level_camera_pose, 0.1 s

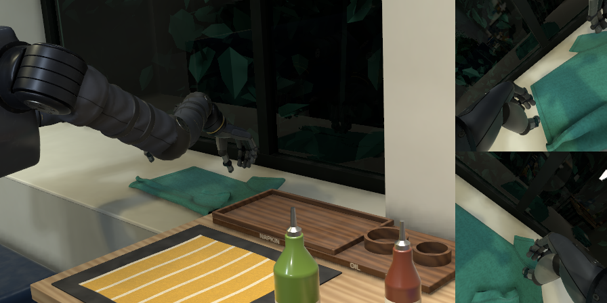R -20 575 1894, 8 99 7, 75 -10 66, 22, tips 15 28 125, 21 65 125, 4 65 125, -12 66 122, -28 68 109. L -242 575 2038, 5 100 5, -75 7 -66, 22, tips 15 -28 124, 21 -65 125, 4 -65 125, -12 -66 121, -28 -68 109. Base. Camera 652, -2 27 96, 100 7 0
R495644723508599507575490566022t500500500i500500500m500500500r500500500l500500500 L439644759505600505425507434022t500500500i500500500m500500500r500500500l500500500 B500500500

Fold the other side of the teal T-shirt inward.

Ri501500500 L440644759505600505425507434023m500499500 B502500500
